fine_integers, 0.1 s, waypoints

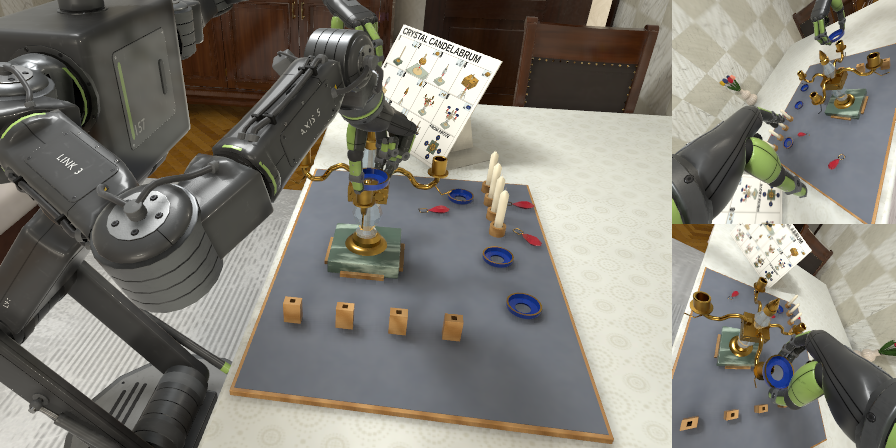R 456 -52 252, 0 0 -100, 48 88 0, 48, tips 15 15 124, 24 79 125, 6 77 125, -11 43 56, -22 42 51. L 379 364 298, 13 -11 -98, -76 63 -18, 96, tips 15 12 123, 24 -106 124, 6 -106 126, -10 -40 66, -22 -39 60. Base. Camera 503 -746 616, -12 83 -54, 99 15 1
45648,-5161,25237,7727,30404,-45,4813,1510,1476,12441,2401,7862,12542,631,7716,12509,-1050,4251,5585,-2178,4173,5056,37856,36430,29785,-12961,27704,-2455,9600,1500,1225,12290,2375,-10565,12434,591,-10615,12555,-1010,-4000,6629,-2151,-3869,5979,0,0,0

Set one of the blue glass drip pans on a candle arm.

44615,-4149,24704,7565,30521,-53,3387,1603,2988,12240,2292,6934,12457,626,7015,12412,-982,4201,5624,-2097,4087,5100,37895,36387,29822,-12919,27689,-2548,9600,1462,1203,12250,2412,-10588,12405,580,-10610,12536,-1014,-3948,6723,-2219,-3873,5973,3,-2,2
